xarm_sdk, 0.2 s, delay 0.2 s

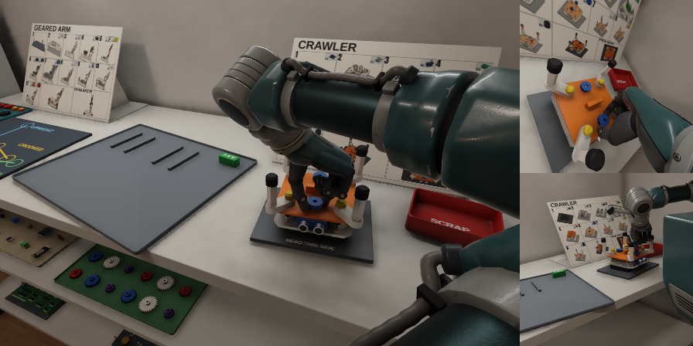R 517 -22 80, 0 0 -100, 88 -47 0, 10, tips 15 29 124, 15 65 125, 6 44 72, -10 40 63, -22 39 57. Camera 171 -230 377, 62 59 -53, 68 -73 -1
arm.set_servo_cartesian([517.1, -22.4, 79.9, -179.9, 0.1, 61.9])
arm.set_gripper_position(89)
arm.move_thumb(15.3, 29.0, 124.1)
arm.move_index(15.4, 64.6, 125.2)
arm.move_middle(6.5, 43.6, 71.5)
arm.move_ring(-10.0, 40.4, 63.4)
arm.move_little(-21.5, 39.5, 57.1)

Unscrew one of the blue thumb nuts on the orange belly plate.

arm.set_servo_cartesian([517.8, -22.6, 80.1, -179.5, -0.1, 113.5])
arm.set_gripper_position(0)
arm.move_thumb(16.3, 45.0, 119.1)
arm.move_index(17.4, 49.6, 120.2)
arm.move_middle(6.5, 43.6, 66.9)
arm.move_ring(-9.9, 40.3, 59.0)
arm.move_little(-21.0, 39.7, 53.9)
